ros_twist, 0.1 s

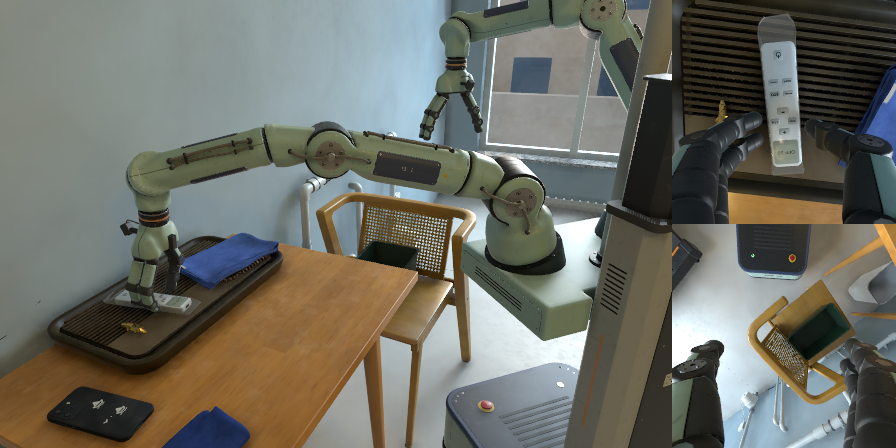R 522 100 1027, 0 0 -100, 0 100 0, 152, tips 0 -92 177, 15 90 178, -15 90 178. L 236 980 815, 7 11 -99, 82 -57 0, 56, tips 0 39 177, 15 -38 178, -15 -40 178. Camera -782 873 1384, 87 -26 -41, -30 -95 -4

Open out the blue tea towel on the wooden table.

right_twist: {linear: {x: 0.000, y: 0.000, z: 0.000}, angular: {x: 0.00, y: 0.00, z: 0.00}}
right_gripper: {position: 0.152}
right_thumb: {thumb_x: 0.000, thumb_y: 0.000, thumb_z: 0.000}
right_index: {index_x: 0.000, index_y: 0.000, index_z: 0.000}
right_middle: {middle_x: 0.000, middle_y: 0.000, middle_z: 0.000}
left_twist: {linear: {x: 0.000, y: 0.000, z: 0.000}, angular: {x: 0.00, y: 0.00, z: 0.00}}
left_gripper: {position: 0.062}
left_thumb: {thumb_x: 0.000, thumb_y: 0.000, thumb_z: 0.000}
left_index: {index_x: 0.000, index_y: 0.000, index_z: 0.000}
left_middle: {middle_x: 0.000, middle_y: 0.000, middle_z: 0.000}
